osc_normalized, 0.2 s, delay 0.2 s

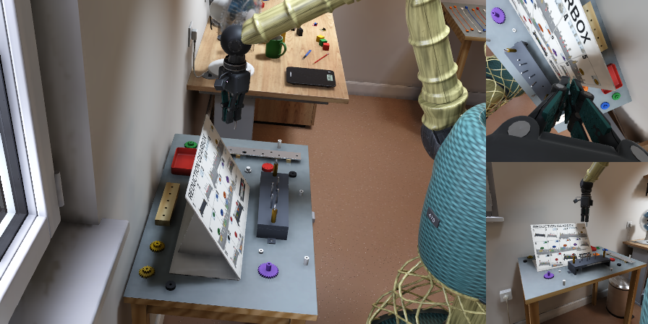R 692 -373 299, 0 0 -100, 47 -88 0, 5. Camera 1021 1069 1123, -21 -81 -55, -98 21 7

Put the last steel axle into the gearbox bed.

[-0.180, 0.027, -0.237, 0.007, 0.010, -0.210, 1.00]
